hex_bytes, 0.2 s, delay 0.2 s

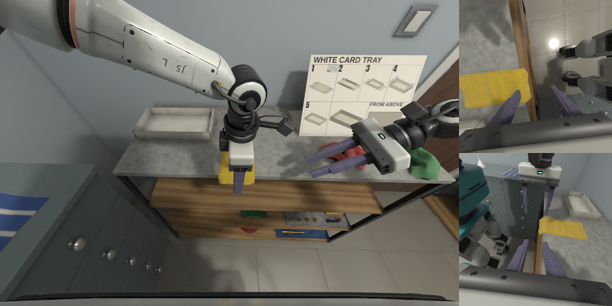R 228 346 258, -79 61 2, 3 1 100, 36. L 23 382 251, 0 100 3, -2 3 -100, 80. Base. Head 0 49. Camera 1354, 0 75 66, 100 0 0

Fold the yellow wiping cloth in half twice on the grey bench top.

800800800800800800B7580D81A83994A80E80268D800800800800800
